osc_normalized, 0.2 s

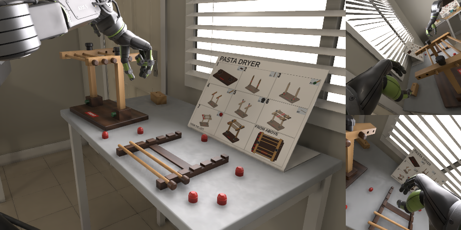R 476 -229 237, 8 1 -100, 96 28 8, 22, tips 15 28 125, 23 65 125, 6 65 125, -10 40 66, -22 39 60. L 472 354 337, 24 -35 -91, -52 75 -42, 46, tips 15 -16 124, 23 -77 125, 6 -77 125, -10 -40 66, -21 -39 59. Base. Camera 257 -1054 401, 35 88 -33, 93 -37 0

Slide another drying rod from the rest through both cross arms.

[0.020, -0.215, -0.219, -0.002, 0.026, -0.010, 0.54, 0.000, 0.000, 0.000, 0.000, 0.000, 0.000, 0.000, 0.000, 0.000, 0.000, 0.000, 0.000, 0.000, 0.000, 0.000, 0.000, 0.000, 0.000, 0.000, 0.000, 0.000, 0.04, 0.000, 0.000, 0.000, 0.000, 0.000, 0.000, 0.000, 0.000, 0.000, 0.000, 0.000, 0.000, 0.000, 0.000, 0.000, 0.000, 0.000, 0.000]
